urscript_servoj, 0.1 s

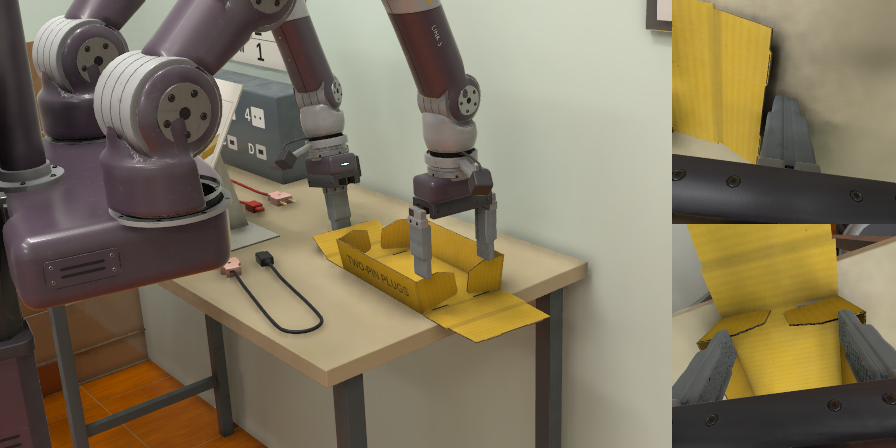R joints -13 47 11 98 -1 24 -80, 462 -100 865, 0 -1 -100, -100 -6 0, 93. L joints 12 41 37 82 31 25 -38, 444 223 815, 1 -22 -98, -6 97 -22, 0. Torso joints 734. Base. Camera -191 -1170 1374, 39 86 -34, 90 -43 -7
servoj([-0.2191, 0.8203, 0.1864, 1.7137, -0.0177, 0.4198, -1.3979]) # right
rq_move(3) # right
servoj([0.2131, 0.7145, 0.6485, 1.4349, 0.5444, 0.4354, -0.6583]) # left
rq_move(255) # left
set_torso([0.734])
set_base([0.000, 0.000, 0.0000])

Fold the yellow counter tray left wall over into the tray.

servoj([-0.2175, 0.8450, 0.1925, 1.6995, -0.0024, 0.4041, -1.4144]) # right
rq_move(0) # right
servoj([0.2040, 0.7146, 0.6610, 1.4237, 0.5893, 0.4431, -0.6821]) # left
set_torso([0.733])
